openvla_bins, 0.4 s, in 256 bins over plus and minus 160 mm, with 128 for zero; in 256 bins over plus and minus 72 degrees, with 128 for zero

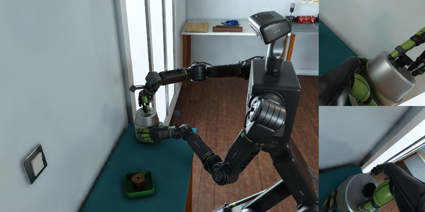R -73 12 1445, 5 88 48, -42 -41 81, 92, tips 21 -6 124, 24 101 125, 6 101 125, -10 40 66, -21 39 59. L -57 113 1460, -50 -17 85, 85 -30 44, 96, tips 15 23 117, 21 -112 121, 4 -112 122, -13 -109 120, -28 -103 103. Base. Camera 886, -5 -87 -49

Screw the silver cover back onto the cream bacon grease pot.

131 125 113 128 111 119 159 124 134 127 128 119 128 128 120 128 128 128 128 128 128 128 128 128 128 128 128 128 255 127 128 128 128 129 129 128 127 128 129 128 128 128 128 128 128 128 128
